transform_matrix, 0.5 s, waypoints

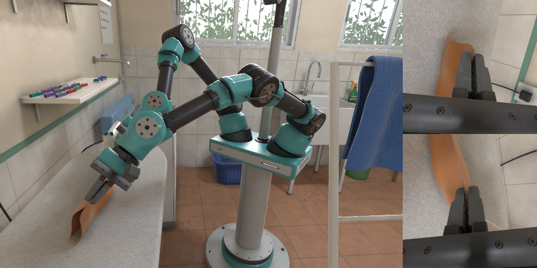R 786 -134 998, 77 -12 -62, 46 -57 68, 3. L 947 14 989, 73 -15 -66, 49 -56 67, 3. Camera 1158 467 1308, -75 -56 -35, -61 79 3
right matrix: 0.435 0.464 0.772 0.786 0.815 -0.567 -0.119 -0.134 0.382 0.681 -0.625 0.998; gripper: 0.003
left matrix: 0.474 0.488 0.733 0.947 0.813 -0.563 -0.151 0.014 0.338 0.667 -0.664 0.989; gripper: 0.003

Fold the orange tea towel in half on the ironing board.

right matrix: 0.474 0.525 0.706 0.736 0.773 -0.632 -0.049 -0.080 0.421 0.570 -0.706 0.957; gripper: 0.006
left matrix: 0.508 0.546 0.666 0.896 0.777 -0.625 -0.080 0.069 0.373 0.558 -0.741 0.949; gripper: 0.004
